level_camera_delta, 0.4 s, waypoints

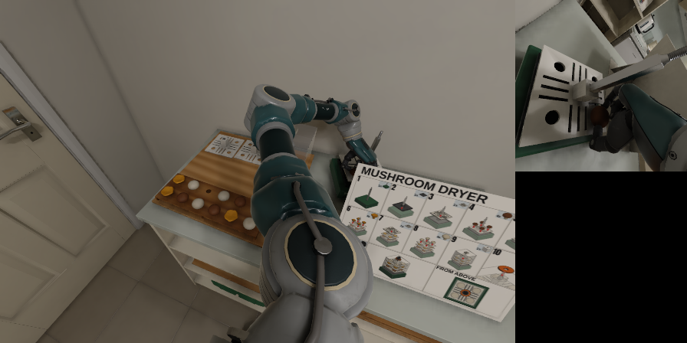R 348 516 497, -13 97 -21, 83 -1 -56, 22, tips 17 21 107, 17 72 108, 6 44 66, -10 42 58, -22 41 53. Base. Head -68 45. Camera 613, 0 71 70, 100 0 0

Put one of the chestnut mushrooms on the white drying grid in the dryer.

R500503500499500501485t500503499i501496499m500500500r500500500l501500499 B500500500
